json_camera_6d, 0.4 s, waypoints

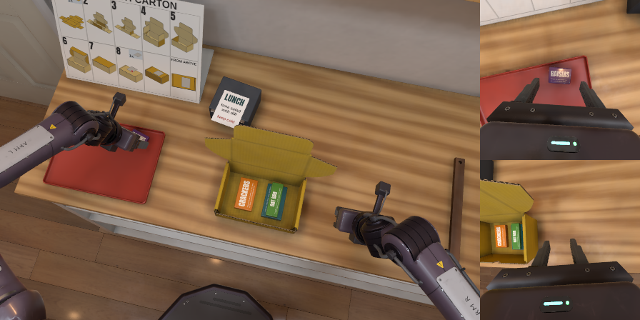R 263 130 1014, -5 -8 100, 98 20 7, 40. L -304 -63 1164, 15 5 99, 87 46 -16, 81. Base. Camera 2023, 0 -32 -95
{"right": {"position": [0.263, 0.130, 1.014], "rotation": [0.202, -0.977, -0.072, 0.978, 0.197, 0.069], "gripper": 0.040}, "left": {"position": [-0.304, -0.063, 1.164], "rotation": [0.459, -0.888, -0.027, 0.875, 0.457, -0.161], "gripper": 0.081}, "base": [0.000, 0.000, 0.000]}

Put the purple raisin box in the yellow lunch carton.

{"right": {"position": [0.264, 0.130, 1.014], "rotation": [0.201, -0.977, -0.074, 0.978, 0.196, 0.069], "gripper": 0.040}, "left": {"position": [-0.301, -0.055, 1.199], "rotation": [0.464, -0.885, -0.031, 0.872, 0.463, -0.161], "gripper": 0.081}, "base": [0.000, 0.000, 0.000]}
